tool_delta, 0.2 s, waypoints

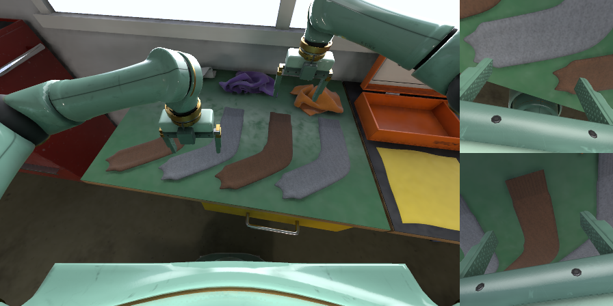R 204 336 434, 0 100 0, 98 0 -19, 110. L -92 373 255, 0 100 0, 100 0 0, 110. Base. Head 0 57. Camera 1278, 0 84 54, 100 0 0

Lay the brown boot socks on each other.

R500500500500500500500 L500500500500500500500 B506497507 E501500
